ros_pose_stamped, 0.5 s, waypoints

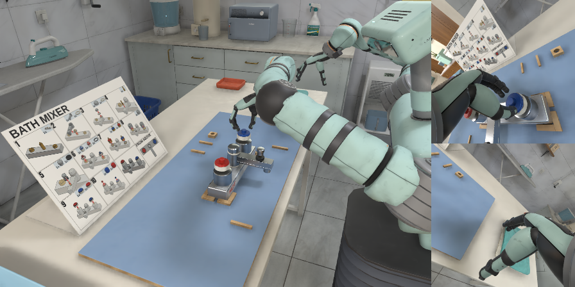R 403 -427 189, 0 0 -100, 98 -20 0, 81, tips 13 -10 103, 20 89 104, 6 90 105. L 548 -92 135, 0 0 -100, -87 -50 0, 28, tips 13 -19 105, 20 -60 106, 5 -60 105. Base. Camera 264 759 587, 36 -79 -50, -92 -40 -3
right_pose: {position: {x: 0.4035, y: -0.4273, z: 0.1891}, orientation: {x: -0.775, y: -0.631, z: 0.000, w: 0.001}}
right_gripper: {position: 0.0806}
right_thumb: {thumb_x: 0.0128, thumb_y: -0.0104, thumb_z: 0.1033}
right_index: {index_x: 0.0197, index_y: 0.0892, index_z: 0.1043}
right_middle: {middle_x: 0.0056, middle_y: 0.0898, middle_z: 0.1053}
left_pose: {position: {x: 0.5481, y: -0.0922, z: 0.1348}, orientation: {x: -0.865, y: 0.501, z: 0.001, w: 0.002}}
left_gripper: {position: 0.0285}
left_thumb: {thumb_x: 0.0130, thumb_y: -0.0190, thumb_z: 0.1048}
left_index: {index_x: 0.0196, index_y: -0.0603, index_z: 0.1056}
left_middle: {middle_x: 0.0055, middle_y: -0.0598, middle_z: 0.1054}
base: {forward: 0.0000, left: 0.0000, turn_left: 0.000}

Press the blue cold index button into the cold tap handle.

right_pose: {position: {x: 0.4033, y: -0.4273, z: 0.1891}, orientation: {x: -0.775, y: -0.631, z: 0.000, w: 0.001}}
right_thumb: {thumb_x: 0.0129, thumb_y: -0.0104, thumb_z: 0.1035}
right_index: {index_x: 0.0197, index_y: 0.0893, index_z: 0.1046}
right_middle: {middle_x: 0.0055, middle_y: 0.0901, middle_z: 0.1057}
left_pose: {position: {x: 0.5472, y: -0.0916, z: 0.1294}, orientation: {x: -0.865, y: 0.501, z: 0.000, w: 0.002}}
left_gripper: {position: 0.0155}
left_thumb: {thumb_x: 0.0135, thumb_y: -0.0261, thumb_z: 0.1028}
left_index: {index_x: 0.0196, index_y: -0.0558, index_z: 0.1041}
left_middle: {middle_x: 0.0055, middle_y: -0.0557, middle_z: 0.1048}
